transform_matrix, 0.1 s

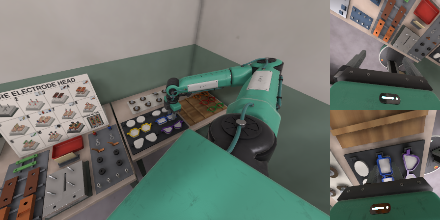R 400 -467 27, 0 0 -100, -94 34 0, 39. L 478 248 291, 0 0 -100, 0 -100 0, 110. Base. Head -49 45. Camera 106 -62 581, 46 -53 -71, -76 -65 0
right matrix: -0.344 -0.939 0.005 0.400 -0.939 0.344 0.002 -0.467 -0.004 -0.004 -1.000 0.027; gripper: 0.039
left matrix: 1.000 0.001 -0.002 0.478 0.001 -1.000 0.000 0.248 -0.002 0.000 -1.000 0.291; gripper: 0.110
base: 0.000 0.000 0.000
head: -0.862 0.793

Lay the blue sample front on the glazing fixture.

right matrix: -0.344 -0.939 -0.003 0.399 -0.939 0.344 -0.003 -0.467 0.004 0.002 -1.000 0.026; gripper: 0.053
left matrix: 1.000 0.001 -0.001 0.478 0.001 -1.000 0.000 0.248 -0.001 0.000 -1.000 0.291
